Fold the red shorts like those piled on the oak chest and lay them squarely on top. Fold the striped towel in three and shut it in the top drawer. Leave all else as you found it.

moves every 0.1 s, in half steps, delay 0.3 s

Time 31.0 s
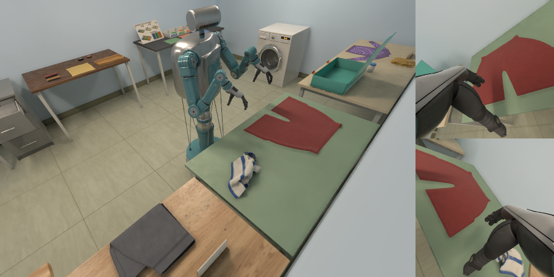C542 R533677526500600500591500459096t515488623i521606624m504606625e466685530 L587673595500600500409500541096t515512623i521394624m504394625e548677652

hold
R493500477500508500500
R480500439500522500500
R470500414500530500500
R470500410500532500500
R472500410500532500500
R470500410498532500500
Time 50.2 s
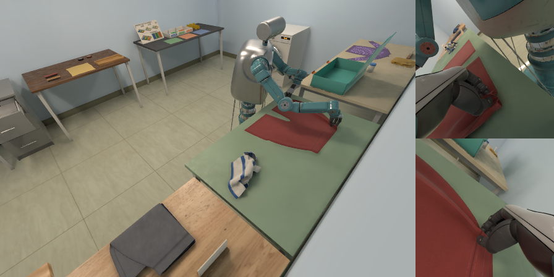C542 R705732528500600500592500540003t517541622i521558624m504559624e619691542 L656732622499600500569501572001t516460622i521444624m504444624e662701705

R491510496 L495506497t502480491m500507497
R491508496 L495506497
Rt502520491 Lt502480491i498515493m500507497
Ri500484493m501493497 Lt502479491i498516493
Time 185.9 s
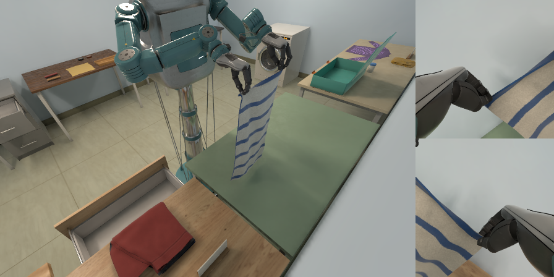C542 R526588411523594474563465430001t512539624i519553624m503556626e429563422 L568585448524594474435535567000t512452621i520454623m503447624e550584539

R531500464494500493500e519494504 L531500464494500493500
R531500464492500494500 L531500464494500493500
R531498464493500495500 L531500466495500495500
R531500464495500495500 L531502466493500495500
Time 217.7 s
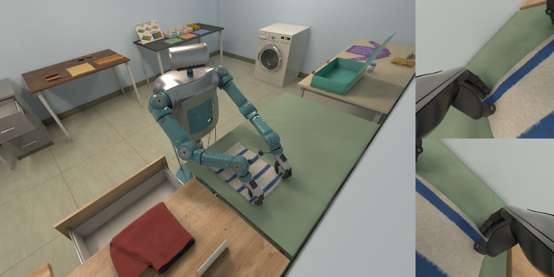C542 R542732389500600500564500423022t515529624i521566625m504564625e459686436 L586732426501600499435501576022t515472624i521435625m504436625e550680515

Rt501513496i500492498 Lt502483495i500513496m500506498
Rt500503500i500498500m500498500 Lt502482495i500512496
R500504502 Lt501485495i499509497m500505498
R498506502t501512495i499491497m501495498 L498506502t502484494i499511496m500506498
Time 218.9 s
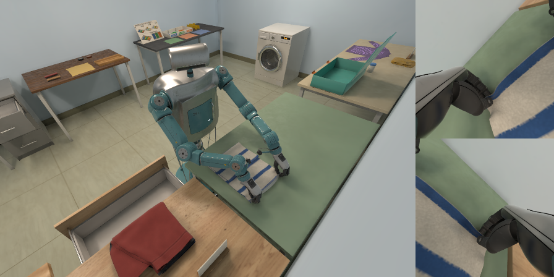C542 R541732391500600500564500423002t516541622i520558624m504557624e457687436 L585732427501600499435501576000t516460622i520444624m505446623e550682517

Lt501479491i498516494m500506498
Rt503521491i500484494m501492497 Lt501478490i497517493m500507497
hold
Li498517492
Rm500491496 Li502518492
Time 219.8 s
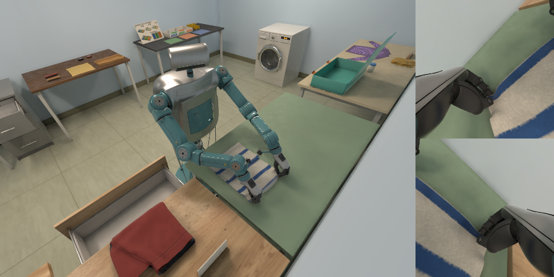C542 R541732391500600500564499423001t516541622i520558624m503556624e457687436 L585732427501600499435501576000t517460622i528448624m504449623e550682517

Lt505477490i499518492m501507497
hold
R495504503 L500506508
R491496506 L497498513504498501500
R490488508500498502500 L493490514i499519492
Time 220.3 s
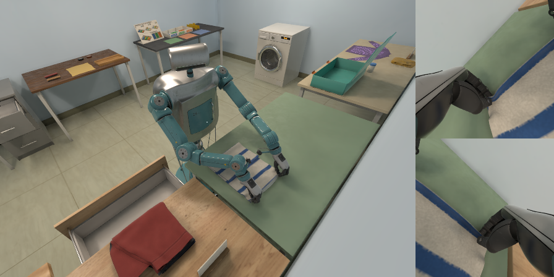C542 R541732391501600500564499423001t515541622i519558624m503556624e457687436 L584732427500600499435501576000t514459623i521446625m504449624e550682517

R490480510 L490484512
R487480513 L487482515
R482486518 L484486520t505476489i500519491m500508497
R481490523 L481488523
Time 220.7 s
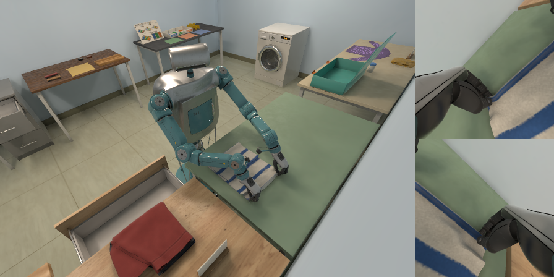C542 R539730393500600500564500424001t515541622i519558624m503555624e455689436 L583730429500600500435500576000t514459623i519446625m504449624e551684519

R481488523 L479490525
R481488523 L479490525t504475488i498520491
R479488523e478508495 L479490525
R479490523e478506493 L479488525
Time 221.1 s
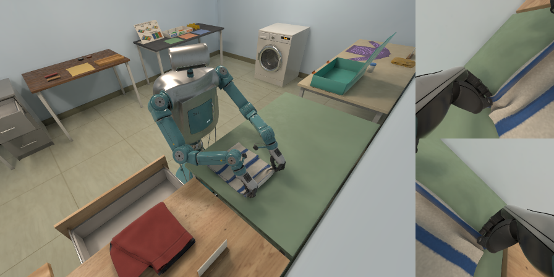C542 R535727397500600500564500424001t515541622i519558624m503555624e451692436 L579727434500600500434500576000t514460623i521447625m503449624e552688524

R481490525e481508496 L479490525t503474488m502508496
R481490525 L481490525
R481490525 L481490523
R485492516 L485492516t503474488m500509495
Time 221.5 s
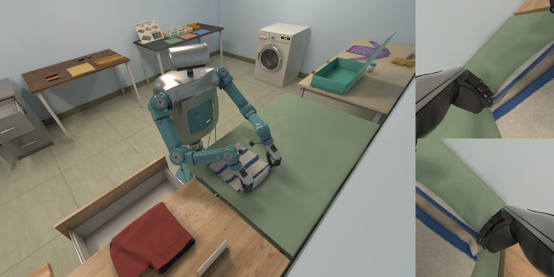C542 R531724402500600500564500424001t515541622i519558624m503555624e446694435 L574725440500600500435500576000t515460623i523448626m504450625e553692529

L494498508
hold
hold
hold
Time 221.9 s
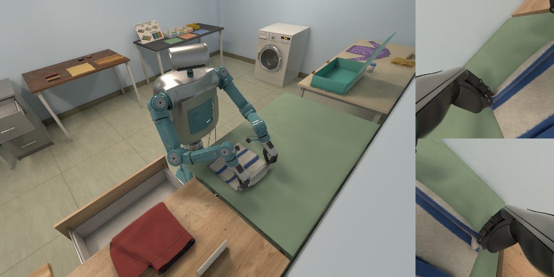C542 R528722406500600500564500424001t515541622i519558624m503555624e443696436 L571723443500600500435500576000t516460623i524448626m505449625e553693532

hold
R500496502 L500496500
R500484502e505490513 L500484500e489488498
R500466500e508474525 L500466502e479474497
R498452500e508462527 L498452502e474462496
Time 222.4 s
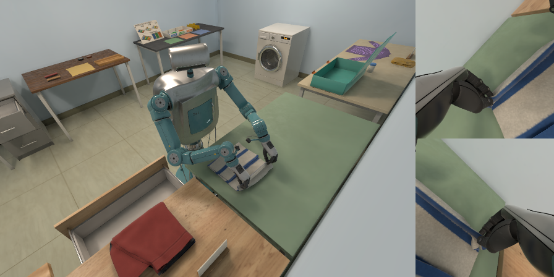C542 R528722406499600500565500424001t515541622i519558624m503555624e444696436 L571723443500600501435499576000t516460624i524448626m505449625e553693532

R498446502e509458523 L498446500e476460493
R500452500e508458519 L500452500e480460494
R502460500e506460517 L500458500e483460498
R500462500e504460516 L502462500e483460498
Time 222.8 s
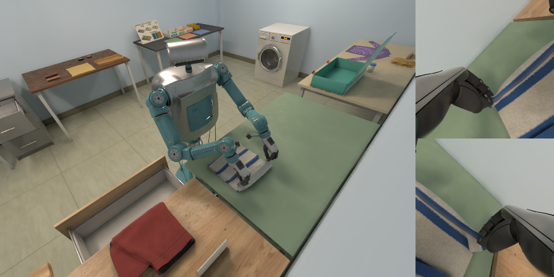C542 R528712406500600500565500424001t515541622i519558624m503555624e445689441 L571713443500600501435499576000t516460624i524448626m505449625e548686531

R500462500e504460516 L500464500e483460498
R500462498e504460518 L500464500e483460498
R500466500e504460520 L500466500e481460496
R500478500e502464520 L500476500e479464497
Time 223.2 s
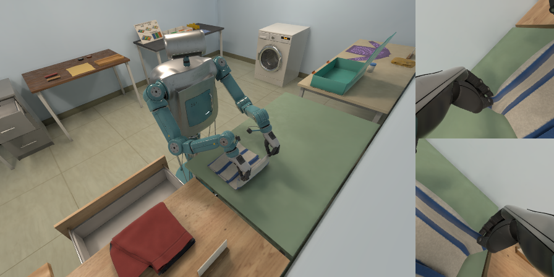C542 R528704406499600500564501424001t515541622i519558624m503555624e447680444 L571704443500600501435499576000t516460624i524448626m505449625e544677530

Re504482516 Le483484498
hold
hold
L502498500500500500500
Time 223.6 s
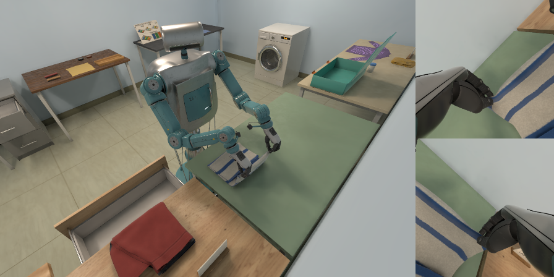C542 R528699406499600500565500424001t515541622i519558624m503555624e447673448 L571699443500600501435499576000t516460624i524448626m505449625e540670530

L500498500
hold
hold
hold
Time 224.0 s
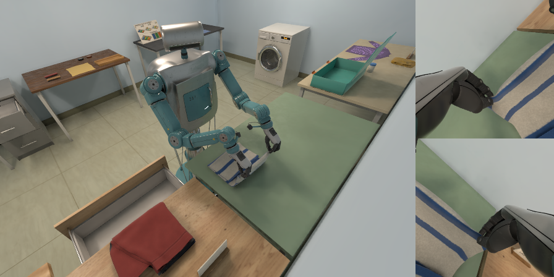C542 R528699406499600500565500424001t515541622i519558624m503555624e448673448 L571699443500600501435499576000t516460624i524448626m505449625e540671530

hold
R490496510e487504495 L490496512e507506515
R482492522498500498500e473508490 L482492522498500498500e515510529
R478492528e466508487 L478492528e519510537
R478492528498502498500e465504483 L478492528498500498500e520506536
R479494525498502498500e468502485 L478494528498500498500e520504534
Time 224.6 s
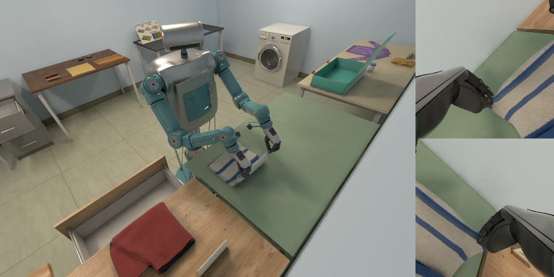C542 R527698408500600500564500424001t515541622i519558624m503555624e445674447 L570699445500600501435499576000t516460624i524448626m505449625e542672533

R479494525500500498500e474506492 L479494527498500498500e513508530
R479494525500500498500 L479494527498500498500e504510526
R479494525498500498500 L479492525
R479492525498500498500 L477492526498500498500
